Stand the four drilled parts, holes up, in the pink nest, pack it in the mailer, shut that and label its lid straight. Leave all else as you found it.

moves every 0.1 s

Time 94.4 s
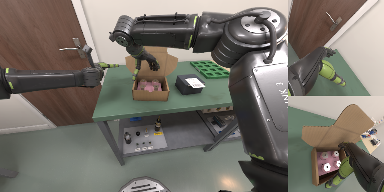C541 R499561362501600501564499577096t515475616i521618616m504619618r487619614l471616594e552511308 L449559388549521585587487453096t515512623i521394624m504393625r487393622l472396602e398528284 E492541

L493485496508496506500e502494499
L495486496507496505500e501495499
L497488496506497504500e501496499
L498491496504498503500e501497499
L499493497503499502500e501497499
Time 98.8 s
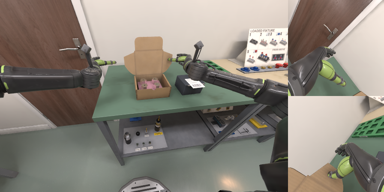C541 R546553401436515575576500565075t515501624i521591626m504591625r487592621l473593608e611549296 L446553387543515589590500456096t515512623i521394624m504393625r487393622l472396602e398525283 E492541

Rt500503501
hold
hold
R498498499
Rt500503500
R498498499
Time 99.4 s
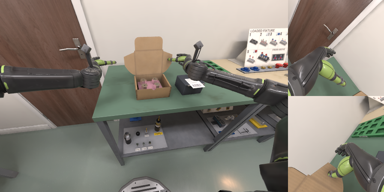C541 R546553401436515576576500565072t515504625i521591626m504591625r487592621l473593608e611549296 L446553387543515589590500457096t515512623i521394624m504393625r487393622l472396602e398525283 E492541

hold
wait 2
R503499499t500501499 L502499500t500498500i500502501m500502500r500502500l500501501
R508499499e504505496 L505499501498499501500t500495501i500508501m500506500r500505500l500503502
R514499500e506508494 L511498502496498502500t500493501i500507501r500505500
R518499501t501500500e507510493 L515497503495498502500t500491501i500507501m500511501r500510500l500506503
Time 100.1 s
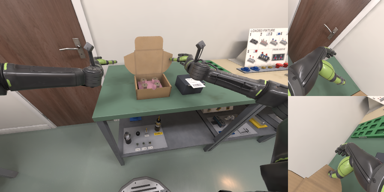C541 R549552401436515576576500564072t515504624i521591626m504591625r487592621l473593608e613550294 L448553388542518589591500458092t515507624i521401625m504398625r488398622l472398604e401523285 E492541

R516498504501499500500e505510495 L517496504495499502500i500506500m500506500r500505500l501508504
R510498507e501507499 L515498505495499503500t500494500i500506500m500505500r500505500
R505498509500498500500t500500501e498505503 L511499503496499502500t500495500i500505500m500505500r500505500l500502501
R502498509 L506498501497499501500t500490501i500504501m500504500l500502501
R502498507500499500500t499499500 L502498500t500498500i500501500
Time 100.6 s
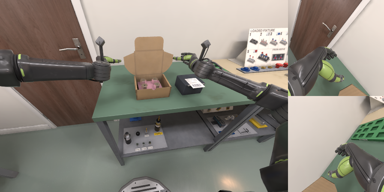C541 R554553405434515574575500566072t515504625i521591626m504591625r487592621l473593608e613554294 L455553390539527588591500460072t515496625i521409626m504408625r488408622l472406607e408520288 E492541

R501498504 L500499499
hold
hold
Lt500501500
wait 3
L498499499
L497499499
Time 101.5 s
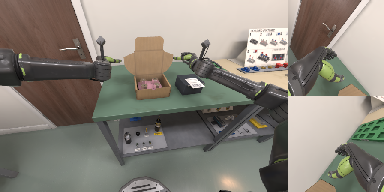C541 R555553406434515574575500567073t515503624i521591626m504591625r487592621l473593608e612554294 L455553390539527588592500460073t515497624i521409625m504409625r488408622l472407608e408520288 E492541

hold
hold
hold
R497498502e496506504 L500499503e501500500
R494498505e494508507 L502499506e505503504
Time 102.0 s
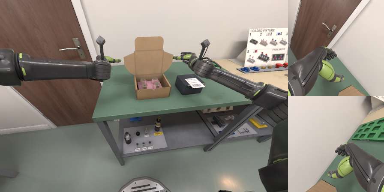C541 R554552407434515574575500567073t515503624i521591626m504591625r487592621l473593608e612555295 L455553391539527588591500460073t515497624i521409625m504409625r488408622l472407608e408520288 E492541

R489499501e494508506 L508499503
R487497493e496509504 L513498497
R489497486501502500500e500511499 L513498490501498500500
R493498482501504500500e501509498 L510498485500496500500
R496498480500505500500e503504496 L507498482500494500500
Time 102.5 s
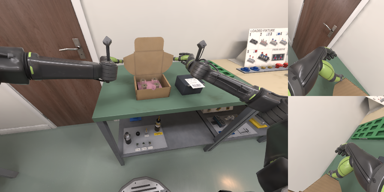C541 R550552402437514577577500563070t514506624i521591626m504591625r487592621l473593608e611560295 L460553388535527590593500464071t515495625i521409625m504409625r488408622l472407608e412519290 E492541

R495499479500506500500t501498500 L508500481500494500500
R492500477500507500500t501495500 L512499480500493500500
R488500477500507500500t501493500e495509504 L515499481500493500500t499507499
R484499479500504500500t501490499 L518500483500496500500t500510499
R482500483t500490499 L520501487t499512499
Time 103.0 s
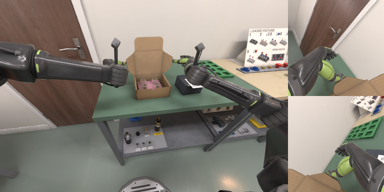C541 R547552392445515582583500555071t516505625i521591626m504591625r487592621l473593608e612562295 L466552379526527593596500473070t516494625i521409625m504409625r488408622l472407608e418516291 E492541

R481500488500495499500t499491499 L519500493500505500500t499510499
R481500492500488499500 L518500498500512500500t499502500i500501500r500503500l500502501
R483499496500484500500t498496499 L515500501500516500500t500492500i500503500m500502500
R485499499500482500500t498502500i500496500m500496500r500496500l500497501 L512499503500518500500t501485500i500507500m500503500r500502500
R486499502500481500500t499504500 L510499505500519500500t501481499i500510500m500505500
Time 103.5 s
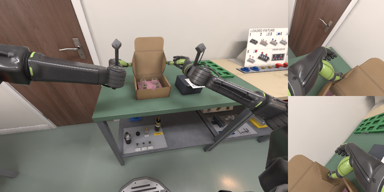C541 R538553389427515566567500574070t516504624i521589626m504589625r487589621l473591609e613562292 L476553378548527583587500450057t515485624i521414625m504411625r488411622l472409609e415517290 E492541

R487499503501481499500i500499500m500499500 L508499506500519500500t500504500i500502500r500503500l500503501
R488499503501481499500t500509500i500497500m500498500 L508499506500519500500t500511500l500501500e484506494
R488499503500481500500t500511500i500494500m500496500r500496500l500496500e502486500 L508498506501519500500i500499500m500503500r500505500l500502500e486506495
R488499502500481500500t500516499i500491500m500494500 L510498505501519500500t500511500r500503500
R489498501500482500500i500492499m500493499r500494500l500495500 L510499504500518500500t500504500i500504500m500505500r500505500l500506500
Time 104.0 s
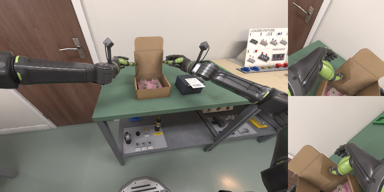C541 R532553389408515536536500593046t516521624i521580626m504583625r487584621l473586609e615557291 L482552381574527562564500423058t515490624i521417625m504416625r488416622l472412609e406521288 E492541

R491499500500487500500t500510498i500491499m500492499 L506500502500513500500t501495500i500502500m500501500r500503500e490513500
R494497500500493500500t498489501i500502500m500499500 L502499501500508500500t501487499i500504500m500501500e492512501
R492499499500495500500t499484501 L501499500500505500500t501481498i500508500m500503500
R489500499500494500500t498481501 L502498501500505500500t500503500i500501500m500502500
R495499500500495499500t499487500i500501500e486455503 L502499501500505499500t500510501i500498500m500501500e497508502
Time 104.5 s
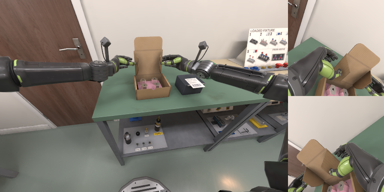C541 R527553389403514522522500598056t514510624i521581625m504581625r487581621l473583609e612542293 L484553382582528550552501415042t515478623i521422625m504420625r488419622l473417609e403525287 E492541

R503496501501497499500t500493500e487459501 L501499501500504499500t500515501
R502498500500497500500t501498500 L501499500500504500500t501511501e498507502
R498499500500495500500t501503500i500497500m500497500r500497500l500496500 L504498500500506500500t501502500i500501500r500504500l500503500e498508502
R493499501500489500500t501506500e479481511 L507499502500511500500t501492500i500503500m500501500e499511504
R488499501500484499500t501513500i500495500m500495500r500495500l500495500e476487516 L510500505500515500500t501484499i500506500m500503500r500506500l500505500e504508506
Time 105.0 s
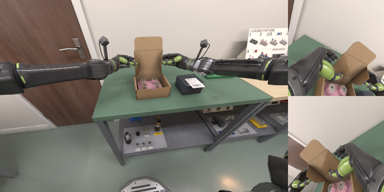C541 R527552390401514509509499600053t514509624i521578625m504578625r487578621l473580609e604527296 L486553383589527537539500408049t515485624i521422625m504420625r488422622l472420609e401529288 E492541

R484500501499484499500t501513500i500495500m500495500r500495500l500495500e477496518 L513500506500516500500t501481497i500508499m500505499e510503508
R483501501499487500500t501512500i500495500m500495500r500495500l500495500e481503516 L514500507500514500500t500487498m500505499r500504500l500504500
R483500501500492500500t500509500i500495500m500495500r500495500l500495500e487508513 L514498507501508500500t501487497i500508499m500505499r500503500l500504500
R484499502500496500500t500498500i500495500m500495500r500495500l500496500e492509509 L512497506501503500500t501493499i500505500m500503500
R488498502t500501500i500498500m499500500r500495500l500496500e495507506 L509498505t501498500m500503500r500505500l500505500
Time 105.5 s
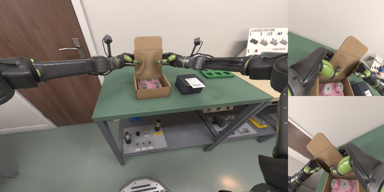C541 R519552390401515491491500600035t515520624i521570625m504570625r487570621l472572609e596527303 L493553386594527522522500403024t515467622i521431625m504427624r488428622l472426609e408529292 E492541

R492498501t500504499i500499499m500501500e497504504 L506498503t501500501i500504500m500503501r500506500l500505500
R496499500t501509499i500497500m500499500r500497500l500497500e499503502 Lt501499500m500503500
Ri500497500r500497500l500497500 Lt500499500i500502500r500503500l500503500
R499499499500500500500i500497500l500497500 L499499499t500498500m500502500r500503500l500503500
Rt500506499i500497499m500497499r500497500l500497500 Li500502500
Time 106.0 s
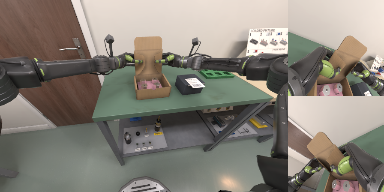C541 R518552390401515491491500600028t515525624i521568625m504569625r487565621l472568609e595529304 L494553387594527522523500403022t516468623i521432625m504431625r488435622l472432609e410529293 E492541

Rt500506499i500496499l500497500 Lm500502500
Rt500507499i500495499m500497500r500498500 Lt500497500i500503500r500501500l500502500
Rt501507499i500495499m500498500 Lm500502500r500501500
Rt501508498i500494499m500497500r500498500l500499500 Lt500498500r500502500l500502500
Rr500498500l500498500 Lt500499500r500502500l500502500
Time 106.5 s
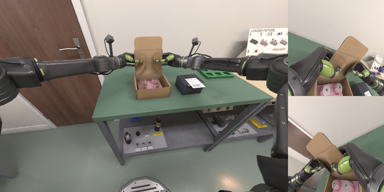C541 R518552390401515491491500600018t516532623i521565625m504565624r487562621l472565609e595529304 L494553387594527522523500403019t515468623i521435625m504433625r488437622l472435609e410529293 E492541

Rt500508498i500493499m500498500 Lt500495499i500502499m500501500
Rt500508498i500492498m500497499r500498500l500498500 Lt500495499i500503499m500501500
Rt500509498i500491498l500498500 Li500503499m500502500r500501500
Rt500508498i499491498m500497500r500498500l500498500 Lt500495499l500501500
Rt501508498i499491498m500497500r500498500l500498500 Li500502500r500501500
